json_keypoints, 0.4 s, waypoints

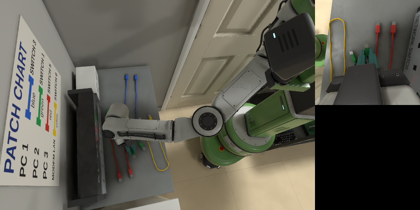R 803 301 46, -27 43 -86, 85 53 0, 13. Base. Camera 779 457 919, -9 -41 -91, -99 -4 12
{"arm": {"points": [834.5, 249.0, 149.2, 788.7, 292.4, 45.9, 816.4, 309.6, 46.0]}, "base": [0.0, 0.0, 0.000]}

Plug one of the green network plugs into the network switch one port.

{"arm": {"points": [819.0, 272.5, 153.0, 803.2, 333.4, 50.3, 823.1, 335.2, 50.3]}, "base": [0.1, 0.0, 0.000]}
